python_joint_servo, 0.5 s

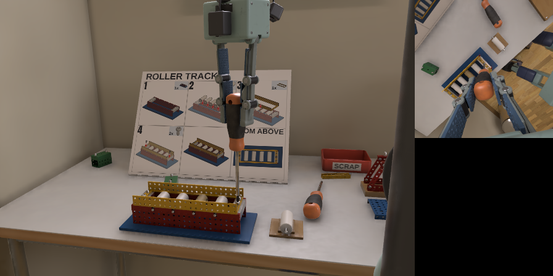R joints -29 0 -14 109 0 70 70, 393 97 225, 0 0 -100, -82 -57 0, 31. Torso joints 256. Base. Camera -208 274 347, 95 -19 -26, -21 -98 -3
arm.servo_j([-0.499, 0.004, -0.241, 1.909, 0.006, 1.228, 1.224])
arm.gripper.move(0.031)
torso.move(0.256)
base.move(0.000, 0.000, 0.000)

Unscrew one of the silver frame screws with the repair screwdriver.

arm.servo_j([-0.478, 0.008, -0.217, 1.918, 0.005, 1.218, 0.077])
arm.gripper.move(0.022)
